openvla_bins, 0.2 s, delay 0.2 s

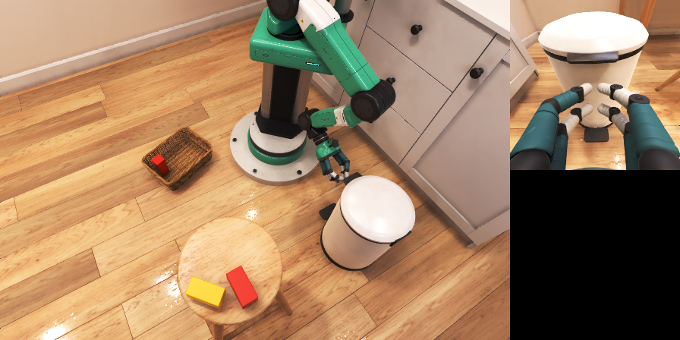R 329 27 1171, 45 89 -8, -86 42 -28, 6, tips 18 -11 147, 18 11 146, -18 11 146, -18 -11 147. Camera 1300, 2 -54 -84

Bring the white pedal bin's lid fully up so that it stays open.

131 127 116 128 128 128 13 128 128 128 128 128 128 128 128 128 128 128 128
